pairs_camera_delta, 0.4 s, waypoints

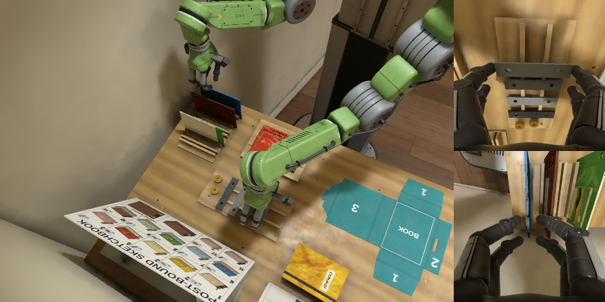R -61 -223 1089, 9 45 89, -48 80 -35, 20, tips 19 -18 147, 18 17 146, -18 18 146, -18 -18 146. L 97 154 1008, 9 45 89, -48 80 -36, 107, tips 18 67 147, 18 -56 148, -18 -72 146, -18 72 147. Base. Camera 1014, -9 -45 -89

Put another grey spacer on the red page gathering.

R: position x=+0 y=+0 z=+0 grip=+1 thumb thumb_x=+0 thumb_y=-1 thumb_z=+0 index index_x=+0 index_y=+0 index_z=+0 middle middle_x=+0 middle_y=+0 middle_z=+0 ring ring_x=+0 ring_y=+0 ring_z=+0 | L: position x=+29 y=-68 z=-23 rotation rx=+0.1 ry=+0.1 rz=+0.0 grip=-3 thumb thumb_x=+0 thumb_y=-1 thumb_z=+0 index index_x=+0 index_y=+2 index_z=+0 middle middle_x=+0 middle_y=+0 middle_z=+0 ring ring_x=+0 ring_y=+0 ring_z=+0 | base forward=+0 left=+0 turn_left=+0.0
